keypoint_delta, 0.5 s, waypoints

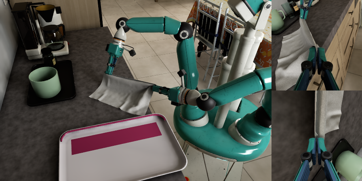R -135 590 886, -31 81 -50, -36 -58 -73, 2. L 88 595 755, -75 22 63, 66 34 67, 2. Camera 659, 0 63 78, 100 1 0

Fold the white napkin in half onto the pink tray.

R531539542499498499502504506 L525552531510479515516476525
